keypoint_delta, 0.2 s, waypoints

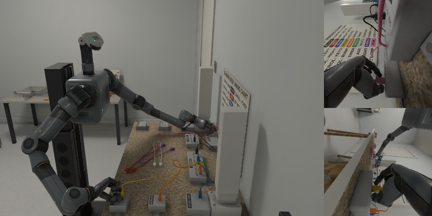R -189 754 962, 88 47 8, 7 -30 95, 11, tips 17 27 123, 25 66 125, 6 44 75, -13 40 66. L 342 752 1633, 85 52 4, -26 35 90, 10, tips 16 -28 123, 25 -65 125, 6 -44 67, -13 -41 60. Base. Camera 808, 0 34 94, 100 0 0

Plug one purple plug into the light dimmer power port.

R492497500501499504501502495t500500500i500500500m500500500r500500500 L493497498499502505501499497t500502500i501499500m500500506r500501504 B500500500
